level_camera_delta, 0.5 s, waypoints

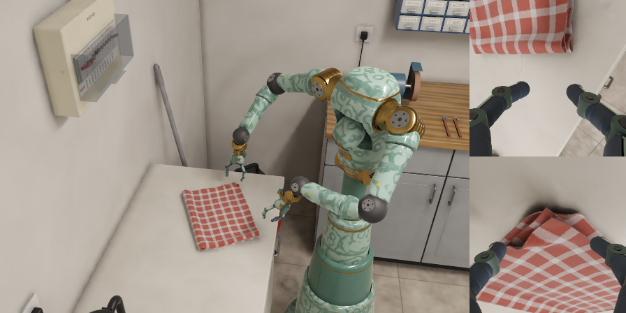R -11 1225 1579, -16 95 -28, 89 1 -46, 56, tips 0 -33 96, 0 33 97. L 109 1167 1271, -56 83 3, 82 56 8, 24, tips 0 18 96, 0 -17 97. Camera 2169, 0 58 81, 100 1 0

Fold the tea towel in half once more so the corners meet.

R497511481500504497501t500500500i500500500 L500500500t500500500i500500500
